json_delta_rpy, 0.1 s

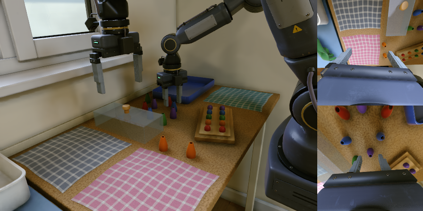R 568 21 72, 0 0 -100, -29 -96 0, 50. L 486 323 235, 0 0 -100, 0 -100 0, 110. Base. Camera 24 669 397, 64 -67 -37, -73 -68 -4

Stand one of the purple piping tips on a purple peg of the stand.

{"right": {"position": {"x": -0.1, "y": -0.4, "z": -3.4}}}
